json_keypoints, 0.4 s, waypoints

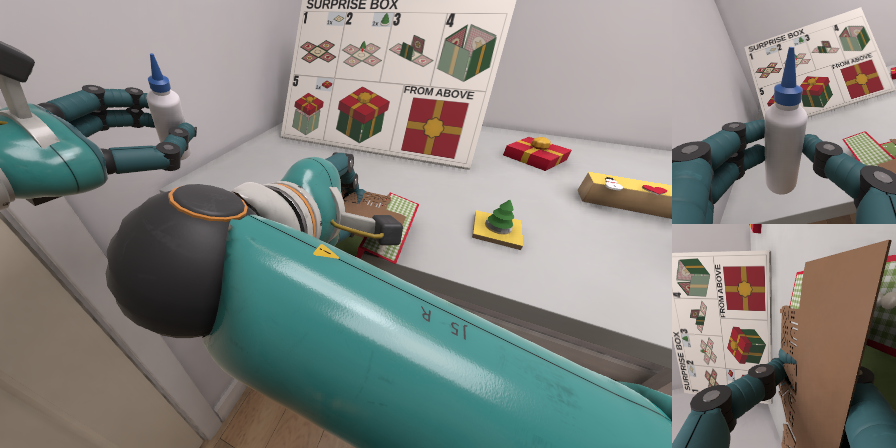R 496 -18 69, 86 -37 -35, -35 8 -93, 0, tips 0 -4 145, 12 4 146, -12 4 146. L 508 186 150, 90 -42 -9, -42 -84 -34, 25, tips 0 22 145, 12 -20 147, -12 -21 146. Base. Head 0 38. Camera 195 0 254, 79 0 -62, 0 -100 0
{"right": {"points": [392.9, 26.3, 111.8, 499.4, -19.1, 78.6, 492.4, -17.5, 60.0], "thumb": [0.0, -3.9, 144.8], "index": [11.5, 4.1, 146.2], "middle": [-11.5, 3.9, 145.9]}, "left": {"points": [399.8, 235.8, 160.3, 498.8, 166.8, 141.9, 517.8, 204.4, 157.3], "thumb": [0.0, 21.5, 145.5], "index": [11.5, -19.6, 147.0], "middle": [-11.5, -21.3, 146.5]}, "base": [0.0, 0.0, 0.000], "head": [-0.001, 0.663]}

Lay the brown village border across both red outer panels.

{"right": {"points": [392.0, 26.1, 103.1, 498.5, -19.1, 69.8, 491.4, -17.5, 51.0], "thumb": [0.0, -0.8, 143.6], "index": [11.5, 0.3, 144.5], "middle": [-11.5, 2.7, 144.7]}, "left": {"points": [399.8, 235.7, 160.4, 501.9, 172.8, 144.6, 514.6, 198.1, 155.0], "thumb": [0.0, 16.0, 143.5], "index": [11.5, -13.7, 144.9], "middle": [-11.5, -17.9, 145.4]}, "base": [0.0, -0.1, 0.000]}
